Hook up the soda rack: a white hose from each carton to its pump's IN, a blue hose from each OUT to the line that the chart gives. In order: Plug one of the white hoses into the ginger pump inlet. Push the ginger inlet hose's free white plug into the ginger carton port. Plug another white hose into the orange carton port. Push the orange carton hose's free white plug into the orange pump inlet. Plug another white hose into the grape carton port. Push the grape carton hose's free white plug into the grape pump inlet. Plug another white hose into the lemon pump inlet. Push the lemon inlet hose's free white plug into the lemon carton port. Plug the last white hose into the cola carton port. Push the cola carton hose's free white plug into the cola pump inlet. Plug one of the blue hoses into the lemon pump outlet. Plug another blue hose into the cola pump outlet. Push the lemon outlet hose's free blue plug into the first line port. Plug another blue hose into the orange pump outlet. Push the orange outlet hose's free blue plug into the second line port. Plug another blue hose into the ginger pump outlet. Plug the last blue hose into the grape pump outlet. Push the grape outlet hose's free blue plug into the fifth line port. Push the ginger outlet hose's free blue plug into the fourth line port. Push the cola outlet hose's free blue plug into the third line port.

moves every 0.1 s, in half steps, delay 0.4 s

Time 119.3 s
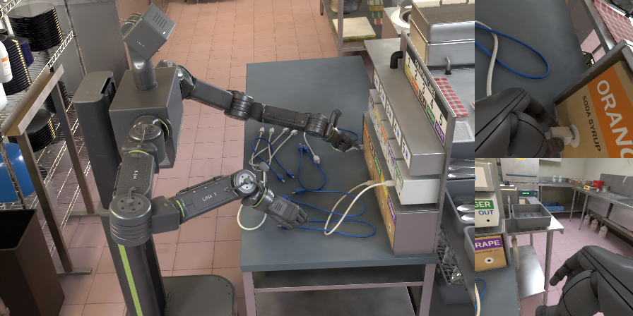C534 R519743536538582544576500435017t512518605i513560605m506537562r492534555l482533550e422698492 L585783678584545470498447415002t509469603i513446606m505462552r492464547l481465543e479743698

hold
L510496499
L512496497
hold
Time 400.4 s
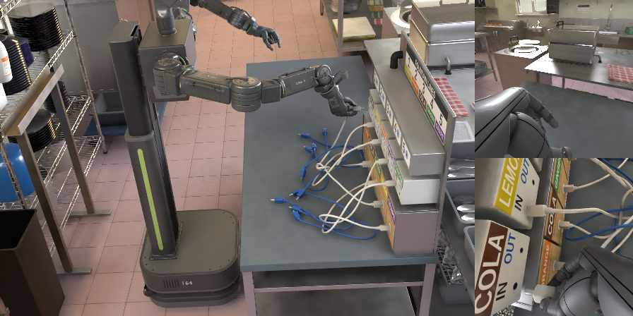C534 R583746684572547550495576436004t511528604i513551606m506538553r491536547l482535543e488700639 L519739820540576450422500437017t513481604i513440605m505463562r492466556l482467550e419682860

hold
hold
hold
hold
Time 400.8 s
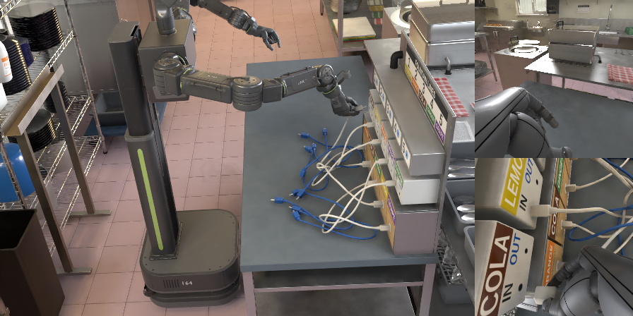C534 R584746684573547550494577436003t508529604i513551606m506538553r491536547l482535543e489701640 L519739820540576450422500437017t513481604i513440605m505463562r492466556l482467550e419682860

hold
R502498498500508500500e505512509
R504498498500516502500e506542517
R505498495500522502500e507568525
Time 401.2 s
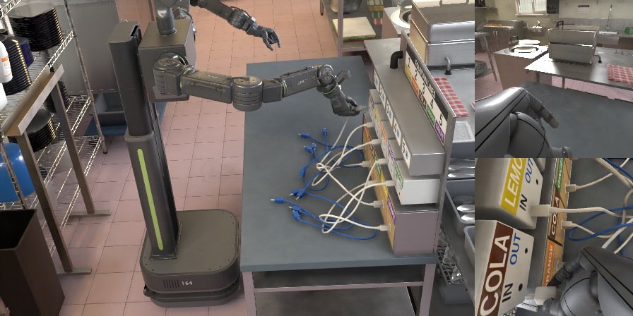C534 R584746684573547550494577436003t508529604i513551606m505538553r491536547l482535543e489701640 L519739820540576450422500437017t513481604i513440605m505463562r492466556l482467550e419682860

R505500493500524502500e505580530
R503502492500520502500
hold
hold
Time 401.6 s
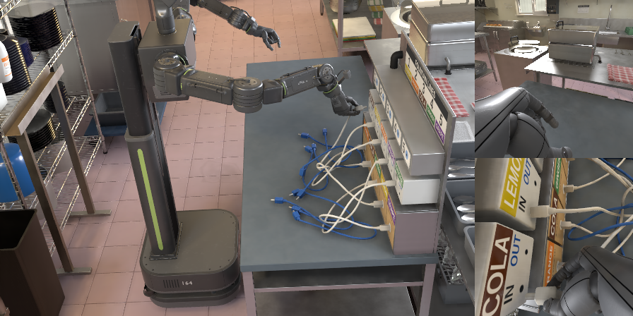C534 R584746684575547547491577436003t507529604i513551606m505538553r491536547l482535543e489702641 L519739820540576450422500437017t513481604i513440605m505463562r492466556l482467550e420682860

hold
hold
hold
hold
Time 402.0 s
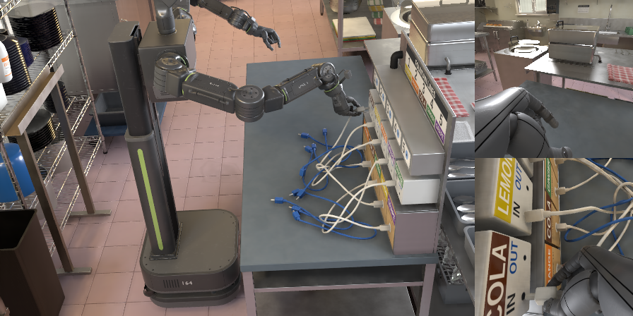C534 R585747683578548539484576438003t507529604i514551606m505538553r491536547l482535543e490712644 L519739820540576450422500437017t513481604i513440605m505463562r492466556l482467550e420682860

hold
R500502500
R502502500
R504502500
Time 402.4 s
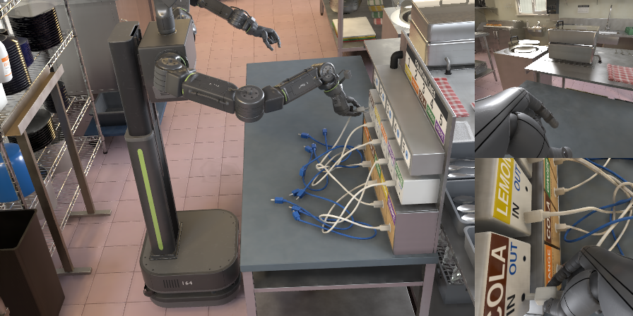C534 R585747683578548539484576438003t507529604i514551606m505538553r491536547l482535543e490712645 L519739820540576450422500437017t513481604i513440605m505463562r492466556l482467550e419682860

R504500500
R504500500
R504498500
R504498500
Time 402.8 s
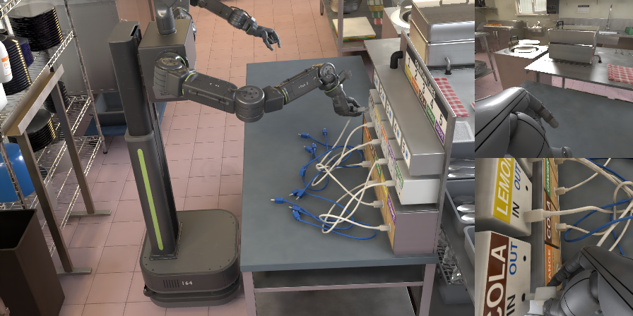C534 R586747683578548539484576438003t507529604i514551606m505538553r491536547l482535543e490712645 L519739820540576450422500437017t513481604i513440605m505463562r492466556l482467550e420682860

R504498500
R504498500
R506498499
R506498499
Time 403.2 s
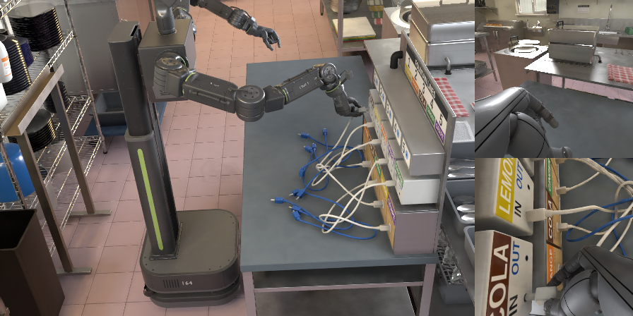C534 R587747683578548539484576438003t507529604i514551606m505538553r491536547l482535543e490712646 L519739820540576450422500437017t513481604i513440605m505463562r492466556l482467550e420682860

R508498499
R496498500
hold
hold
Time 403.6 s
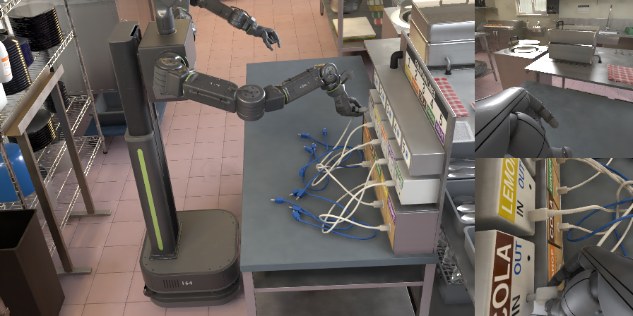C534 R587747683578549539484576438002t505530603i514551606m505538553r491536547l482535543e491712647 L519739820540576450422500437017t513481604i513440605m505463562r492466556l482467550e420682860

hold
R498498500
hold
hold
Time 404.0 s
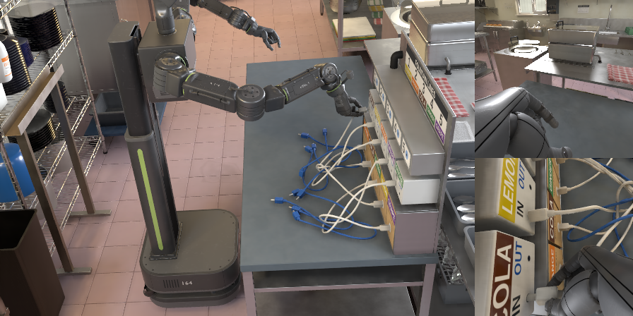C534 R587747683578548539484576438002t506530603i514551606m505538553r491536547l482535543e491712647 L519739820540576450422500437017t513481604i513440605m505463562r492466556l482467550e420682860

hold
R498496502500498496500
R500496502501494492500
R500496504501492490500
R500494504501490490500
R501496506501490490500
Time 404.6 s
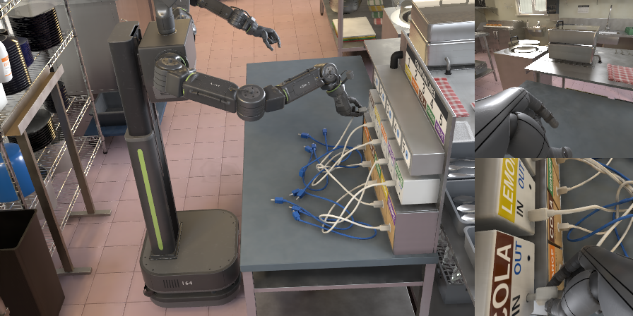C534 R587747683578548539484576438002t506530603i514551606m505538553r491536547l482535543e491712647 L519739820540576450422500437017t513481604i513440605m505463562r492466556l482467550e419682860

R501496506501490488500
R501496506499492488500
R500494504499492488500
hold
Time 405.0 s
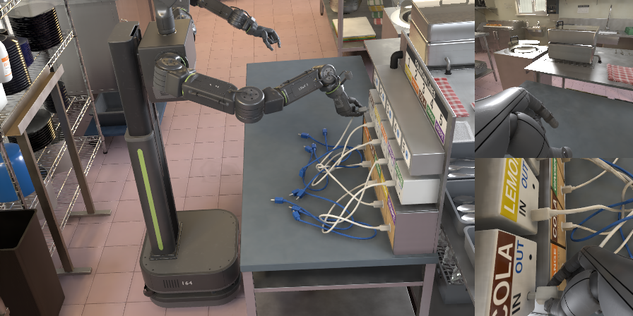C534 R587747683579545542490577437002t507530604i513552606m506538553r491536547l482535543e490713645 L519739819540576450422500437017t513481604i513440605m505463562r492466556l482467550e420682860

hold
hold
hold
hold
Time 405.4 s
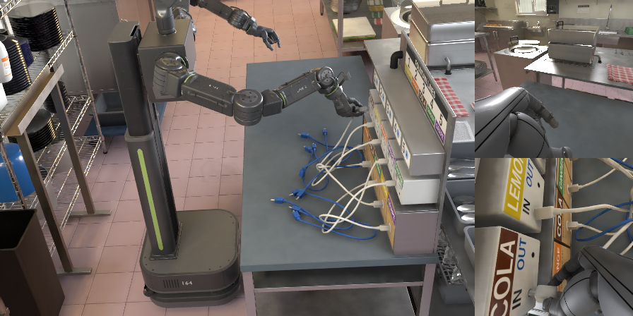C534 R587747683579541545496577436003t509530604i513552606m506538553r491536547l482535543e488714643 L519739819540576450422500437017t513481604i513440605m505463562r492466556l482467550e420682860

R504496504
R508496503
R510496503
R510496503
